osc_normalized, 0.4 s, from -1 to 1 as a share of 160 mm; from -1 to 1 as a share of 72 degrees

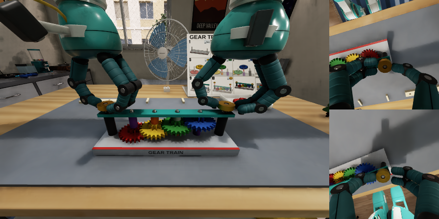R 378 -116 79, 0 0 -100, -31 -95 0, 28, tips 0 -24 130, 12 21 131, -12 22 131. L 380 108 80, 0 0 -100, 30 95 0, 27, tips 0 23 130, 12 -21 131, -12 -21 131. Base. Head 0 26. Camera 191 0 169, 90 0 -44, 0 -100 0

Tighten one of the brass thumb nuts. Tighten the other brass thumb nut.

[0.001, -0.001, -0.004, -0.001, -0.001, 0.008, 0.62, 0.000, -0.026, 0.001, 0.000, -0.035, 0.000, 0.000, -0.035, 0.000, 0.001, 0.001, 0.000, 0.000, 0.000, 0.004, 0.64, 0.000, 0.027, 0.000, 0.000, 0.035, 0.000, 0.000, 0.035, 0.000, 0.000, 0.000, 0.000, 0.000, 0.000]
